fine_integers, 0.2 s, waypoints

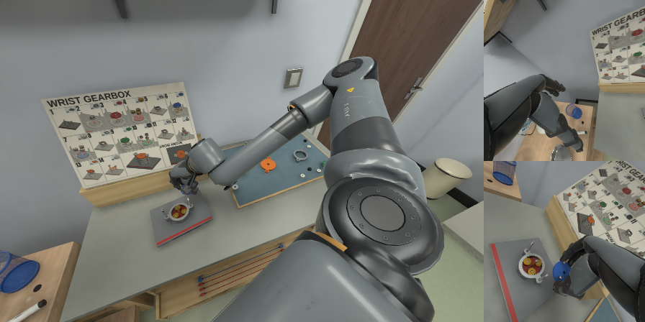R 501 -115 125, 3 -1 -100, 91 41 2, 41, tips 17 17 123, 26 74 125, 6 76 125, -13 42 57. L 480 218 432, 0 0 -100, -92 -40 0, 96, tips 17 13 122, 29 -106 123, 6 -107 125, -18 -107 121. Base. Head -38 45. Camera 114 -50 600, 55 -44 -71, -62 -78 0
50057,-11506,12489,16846,26191,149,4148,1676,1725,12337,2603,7433,12457,560,7612,12450,-1349,4215,5659,48005,21792,43159,26228,-17266,-45,9600,1685,1264,12196,2906,-10598,12349,560,-10690,12459,-1799,-10703,12099,0,0,0,-6710,7859

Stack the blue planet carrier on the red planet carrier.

49435,-7414,12783,16527,26292,259,2682,1908,4256,11720,2511,6211,12232,560,6155,12068,-1332,4180,5674,47984,21790,43193,26206,-17289,-40,9600,1684,1264,12196,2906,-10598,12349,560,-10690,12459,-1799,-10703,12099,-1,0,-1,-6704,7861
